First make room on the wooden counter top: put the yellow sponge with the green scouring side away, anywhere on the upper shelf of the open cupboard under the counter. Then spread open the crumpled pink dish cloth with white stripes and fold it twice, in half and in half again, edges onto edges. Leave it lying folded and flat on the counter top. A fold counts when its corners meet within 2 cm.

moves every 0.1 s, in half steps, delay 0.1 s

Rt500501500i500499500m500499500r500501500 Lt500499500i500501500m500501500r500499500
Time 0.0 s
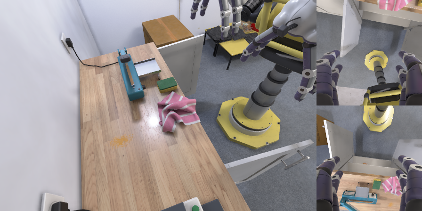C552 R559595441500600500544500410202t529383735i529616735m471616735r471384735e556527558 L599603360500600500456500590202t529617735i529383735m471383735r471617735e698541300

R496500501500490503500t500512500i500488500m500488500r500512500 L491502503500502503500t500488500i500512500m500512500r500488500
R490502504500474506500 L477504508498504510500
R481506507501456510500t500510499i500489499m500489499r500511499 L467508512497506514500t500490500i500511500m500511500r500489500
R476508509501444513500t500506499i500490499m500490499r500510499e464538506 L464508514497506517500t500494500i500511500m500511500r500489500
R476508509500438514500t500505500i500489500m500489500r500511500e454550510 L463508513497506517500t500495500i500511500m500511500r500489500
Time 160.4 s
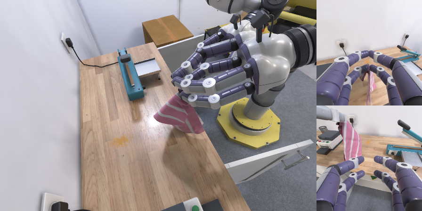C552 R538612375425550457451500587033t530471734i529529734m471529735r471471735e520553494 L512575326407536500500500600000t529507735i529489735m471487735r471512735e686598281

L493402498499496496500
L493408498499498496500
L496428498
L499450499500498500500
L499478499
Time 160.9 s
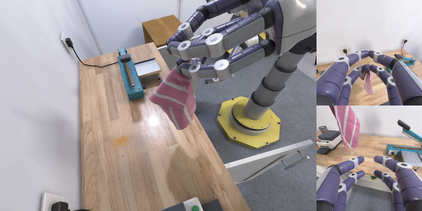C552 R538612375425550457451500587033t530471734i529529734m471529735r471471735e520553494 L510551325409541499499500600000t529507735i529489735m471487735r471512735e679579284

hold
hold
hold
L500498500500500500500
hold
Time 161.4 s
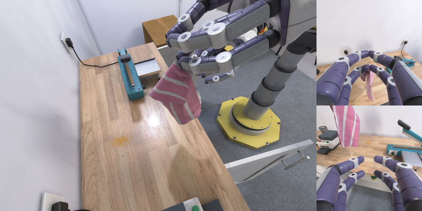C552 R538612375425550457450500587033t530471734i529529734m471529735r471471735e520553494 L510549325408540498498500600000t529507735i529489735m471487735r471512735e678578285

L500500500
hold
hold
hold
hold
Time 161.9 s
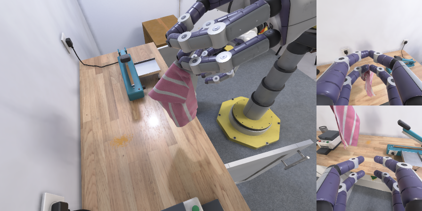C552 R538612375425550457450500587033t530471734i529529734m471529735r471471735e520553494 L510549325409540498498500600000t529507735i529489735m471487735r471512735e678577285

hold
hold
hold
hold
hold
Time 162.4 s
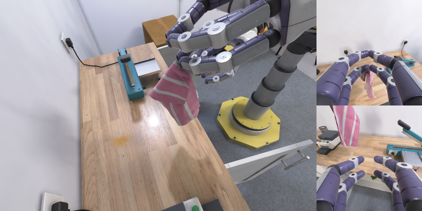C552 R538612375425550457450500587033t530471734i529529734m471529735r471471735e520553494 L510549325409540498498500600000t529507735i529489735m471487735r471512735e678577285

hold
hold
hold
hold
hold
hold
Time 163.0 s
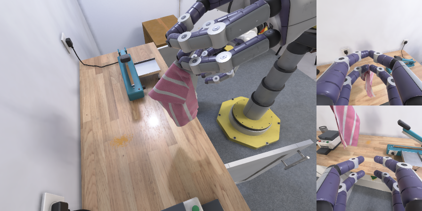C552 R538612375425550457450500587033t530471734i529529734m471529735r471471735e520553494 L510549325409540498498500600000t529507735i529489735m471487735r471512735e678577285

hold
hold
hold
hold
hold
hold
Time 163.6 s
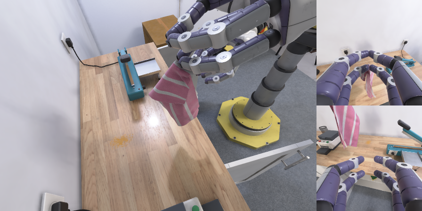C552 R538612375425550457450500587033t530471734i529529734m471529735r471471735e520553494 L510549325409540498498500600000t529507735i529489735m471487735r471512735e678577285

hold
hold
hold
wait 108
R496504479496490504500
R491506456493480510500
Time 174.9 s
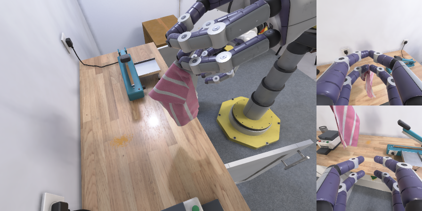C552 R538612375425550457450500587033t530471734i529529734m471529735r471471735e520553494 L510549325409540498498500600000t529507735i529489735m471487735r471512735e678577285

R488510440491474511500
R488510432490468512500
R487510427487464512500e488522539
R487510430487464512500
R489510439488468511500
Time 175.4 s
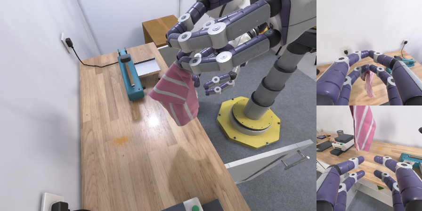C552 R536614358432539438433500574033t530471734i529529734m471529735r471471735e518557498 L510549325409540498498500600000t529507735i529489735m471487735r471512735e678577285

R492508453490474507500
R495504474493482504500
hold
hold
hold
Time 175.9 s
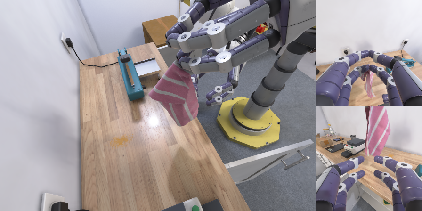C552 R534615347442531425421499561033t530471734i529529734m471529735r471471735e516562503 L510549325409540498498500600000t529507735i529489735m471487735r471512735e678577285

hold
hold
hold
hold
hold
R490502487
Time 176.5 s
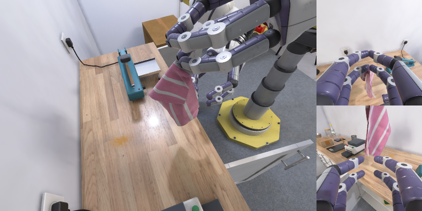C552 R534615347442530424420500560033t530471734i529529734m471529735r471471735e516562504 L510549325409540498498500600000t529507735i529489735m471487735r471512735e678577285

R481504471500496500500
R476506465501494499500
R477504467500494500500e502498496
R480502470500494500500
R481502474
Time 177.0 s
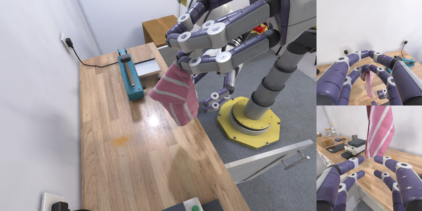C552 R529616340444531423419499558033t530471734i529529734m471529735r471471735e516562503 L510549325409540498498500600000t529507735i529489735m471487735r471512735e678577285

R488502484499496499500
hold
hold
hold
R500502500t500502500i500498500m500497500r500502500
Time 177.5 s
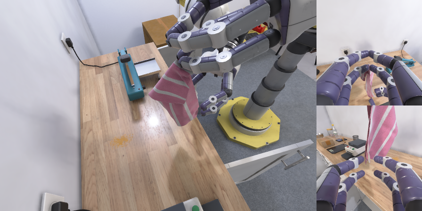C552 R527616337446531421417500556033t530471734i529529734m471529735r471471735e516563503 L510549325409540498498500600000t529507735i529489735m471487735r471512735e678577285

Rt500505500i500496500m500495500r500505500
Ri500496500m500495500r500505500
Rt500505500i500496500m500495500r500505500
Rt500505500i500496500m500495500r500505500
Rt500505500i500496500m500495500r500505500
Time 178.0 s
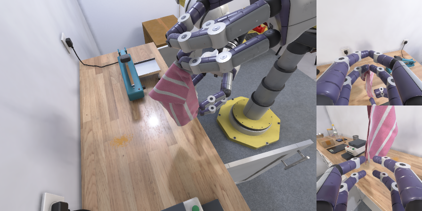C552 R527616337446531421417500556022t530477734i529524734m471523735r471476735e516563503 L510549325409540498498500600000t529507735i529489735m471487735r471512735e678577285

Rt500505500i500496500m500495500r500505500
Rt500505500i500496500m500495500r500505500
Rt500505500i500496500m500495500r500505500
Rt500505500i500496500m500494500r500505500
Rt500505500i500496500m500494500r500505500
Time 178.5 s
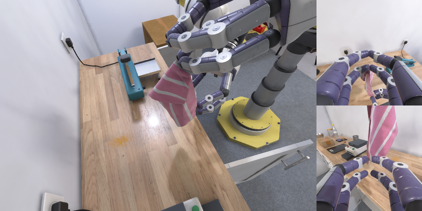C552 R527616337446531421417500556007t530486734i529518734m471515735r471484735e516563503 L510549325409540498498500600000t529507735i529489735m471487735r471512735e678577285

Rt500505500i500496500m500494500r500505500
Rt500505500i500496500m500494500r500505500
Rt500505500i500495500m500494500r500506500
Rt500505499i500494499m500494499r500507499
Ri500495498m500494497r500506497
Rt500516493i500478491m500477489r500522490
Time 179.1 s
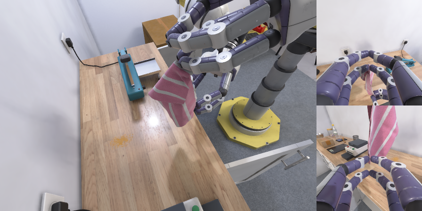C552 R527616337446531421417500556000t530490736i529516736m471510736r471489736e516563503 L510549325409540498498500600000t529507735i529489735m471487735r471512735e678577285

Rt500526487i500464482m500463480r500536481
Rt500531483i500456476m500456474r500544475
Rr500543475
hold
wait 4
R487492512500502500500 L506502497500504500500
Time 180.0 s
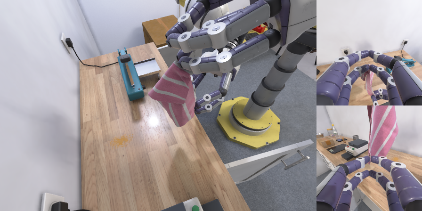C552 R527616337446531421417500556000t530492735i529515735m471508735r471490735e516563503 L510549325409540498498500600000t529507735i529489735m471487735r471512735e678577285

R472482526500504500500 L513502496500508500500
R462474536500506500500e496480542 L516504493499510499500
R459474538500506500500e497478544 L516504493500512497500
R456472538500506500500 L516506493500514497500
R456474538501506499500 L516504493501514499500
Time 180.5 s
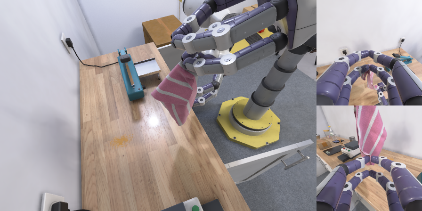C552 R520612344444530423419500559000t530492735i529515735m471508735r471490735e515560511 L513549324409541504504500600000t529507735i529489735m471488735r471512735e681579283

R456474538501508499500 L516506493501512499500
R458472540501508501500e500484541 L517504492500512497500
R458474540501508501500e502482540 L517504495500514497500
R458474540500508500500e502486540 L517504495500514497500
R461478537500506500500e502490542 L516504493500512497500
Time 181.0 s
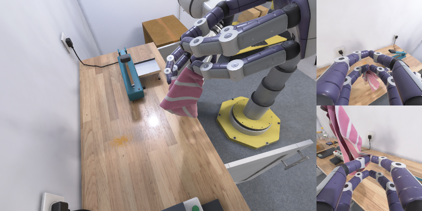C552 R509605354439531427423500564000t530492735i529515735m471508735r471490735e515557523 L518551323411542515516500599000t529507735i529489735m471488735r471512735e686581280

R462482536500506500500e502494540 L514504492501510499500
R471494533500506500500e500500533 L514504495501508499500
R475504529e501504527 L511504495499506499500
R482512525 L509504497
R488516522 L507504499
